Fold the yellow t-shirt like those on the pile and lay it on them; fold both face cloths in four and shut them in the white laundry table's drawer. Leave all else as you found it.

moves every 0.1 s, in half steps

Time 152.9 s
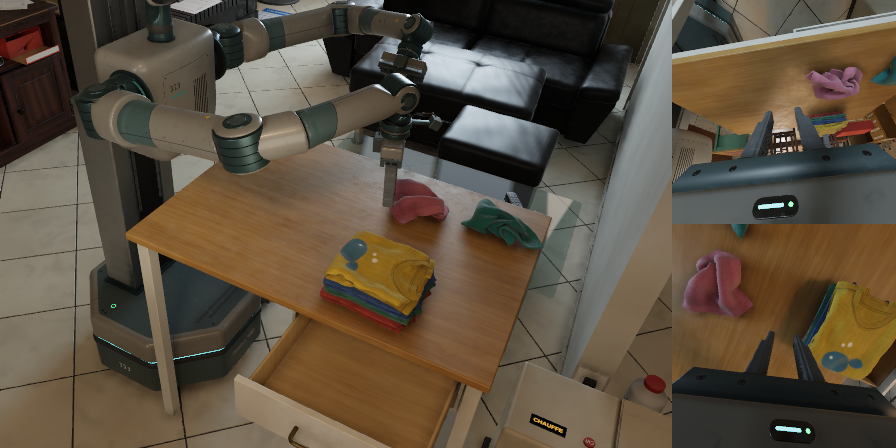C538 R544708541505600500484500401036e462656510 L545702632468571437589500455040e513673739

R564548604501492504500
R561552596501492504500
R552558583499490503500
R543564565499492503500
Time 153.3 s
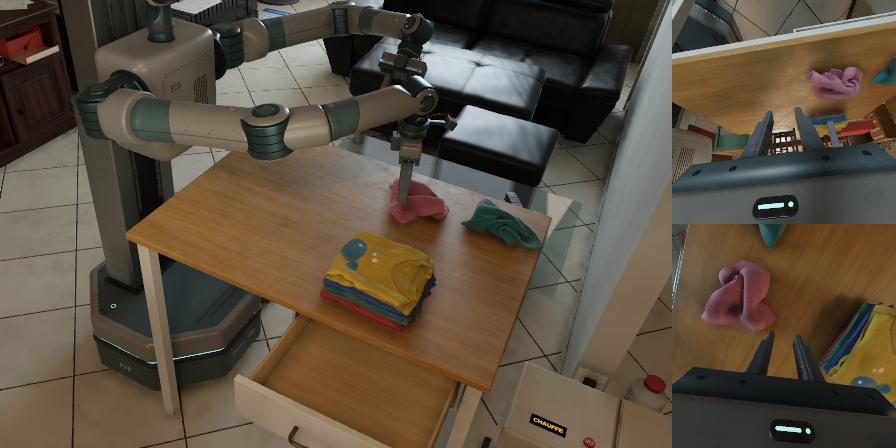C538 R554716557501600500488500401036e473660529 L545702632468571437589500455040e513673739

R526566541499494503500
R512566521
R503562508500498500500
R499558503
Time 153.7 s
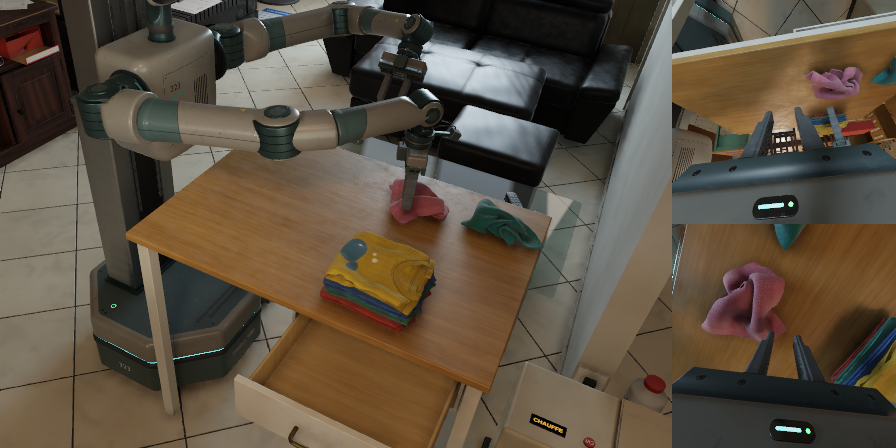C538 R558727562499600500491500400036e476666537 L545702632468571437589500455040e513673739

R497548499
R496536501
R496520501
hold
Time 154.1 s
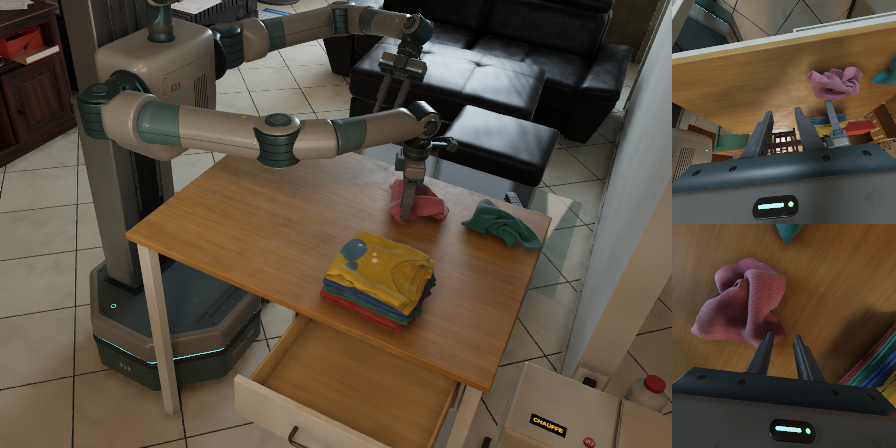C538 R558734562499600500491500400036e476670536 L545702632468571437589500455040e513673739

hold
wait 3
R496498498 L496498498
R494498495 L495498496
hold
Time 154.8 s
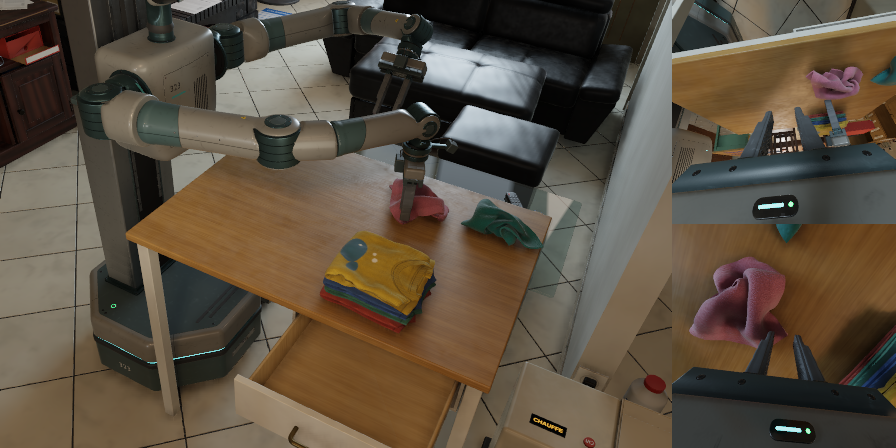C538 R558734562499600500491500400036e476670536 L545702632468571437589500455040e513673739

hold
hold
hold
R496504501
R496512501
